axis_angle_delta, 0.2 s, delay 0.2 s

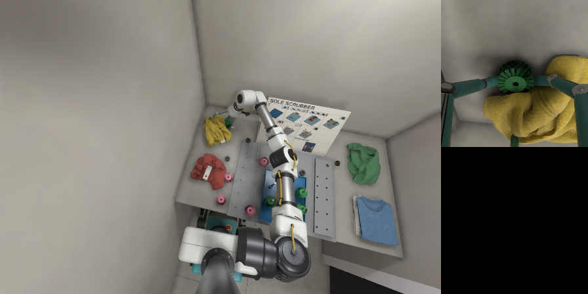R 712 86 805, 1 37 -93, -90 41 15, 97, tips 0 -32 201, 29 21 201, -83 48 200. Base. Camera 111 6 1793, 39 7 -92, 16 -99 0

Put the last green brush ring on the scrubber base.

position: -0.2 -2.3 0.3; gripper: 8.2; thumb: 0.0 0.7 -0.1; index: -0.8 -1.0 -0.1; middle: 0.0 0.0 0.0
base: 0.0 0.0 0.0
